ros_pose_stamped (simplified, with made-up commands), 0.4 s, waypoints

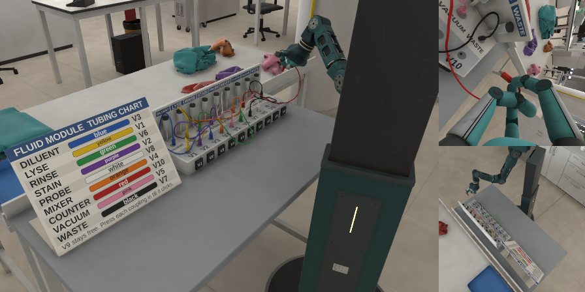R 437 368 1087, 55 52 -65, 79 -7 61, 14, tips 0 29 106, 7 4 148, -7 4 149. Base. Camera -1025 65 1625, 78 32 -54, 38 -92 0
pose: {position: {x: 0.4367, y: 0.3680, z: 1.0869}, orientation: {x: 0.602, y: 0.681, z: 0.416, w: 0.038}}
gripper: {position: 0.0138}
thumb: {thumb_x: 0.0000, thumb_y: 0.0295, thumb_z: 0.1057}
index: {index_x: 0.0069, index_y: 0.0040, index_z: 0.1485}
middle: {middle_x: -0.0070, middle_y: 0.0040, middle_z: 0.1486}
base: {forward: 0.0000, left: 0.0000, turn_left: 0.000}

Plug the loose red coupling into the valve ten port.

pose: {position: {x: 0.4172, y: 0.3692, z: 1.0857}, orientation: {x: 0.471, y: 0.752, z: 0.457, w: 0.059}}
gripper: {position: 0.0173}
thumb: {thumb_x: 0.0000, thumb_y: 0.0294, thumb_z: 0.1058}
index: {index_x: -0.0092, index_y: -0.0055, index_z: 0.1361}
middle: {middle_x: 0.0090, middle_y: -0.0054, middle_z: 0.1363}
base: {forward: 0.0003, left: 0.0000, turn_left: 0.000}
